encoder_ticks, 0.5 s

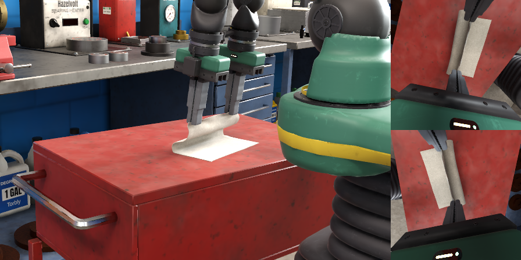R joints 4 35 16 107 -18 33 -72, 515 -125 899, 12 1 -99, 99 10 12, 2. L joints -4 39 26 103 -32 39 -36, 499 21 900, 12 1 -99, -99 -10 -12, 2. Torso joints 640. Base. Camera -322 922 1181, 65 -72 -24, -73 -68 3
2090,2448,2235,3262,1841,2429,1229,2,2002,2490,2342,3215,1687,2496,1639,2,640,0,0,2048

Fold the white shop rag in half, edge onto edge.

1952,2408,2071,3493,1751,2103,1362,3,1758,2441,2116,3418,1475,2246,1972,2,640,0,0,2048
